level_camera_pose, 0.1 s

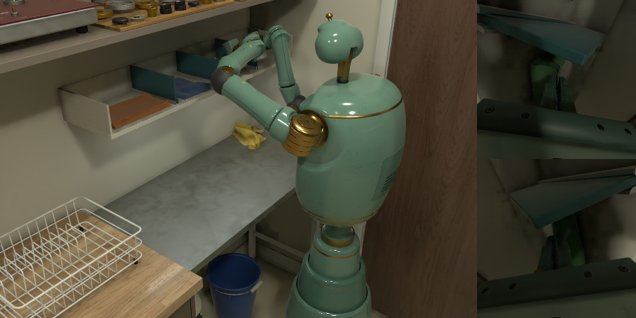R -12 567 1959, -78 45 43, 36 89 -28, 5. L -78 569 1874, -62 45 65, -36 -89 28, 5. Base. Camera 1919, 0 48 88, 100 1 0
R497642740422545543536589472005 L480642718438545565464411528005 B500500500

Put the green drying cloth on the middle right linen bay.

R498644739422545543536589473000 L482645717438545565464411528006
